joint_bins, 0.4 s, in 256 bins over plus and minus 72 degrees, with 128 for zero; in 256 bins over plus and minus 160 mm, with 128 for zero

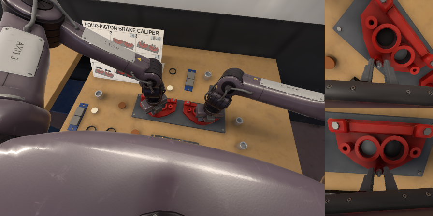R joints 70 41 -96 108 -75 -21 146, 385 -142 62, 0 0 -100, 15 -99 0, 21. L joints 94 24 -127 108 -55 -7 -147, 383 98 62, 0 0 -100, 67 -75 0, 21. Torso joints 862. Base. Camera 117 11 691, 42 8 -90, 19 -98 0

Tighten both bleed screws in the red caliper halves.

136 127 119 129 133 132 59 48 119 134 139 127 118 123 194 48 128 128 128 128
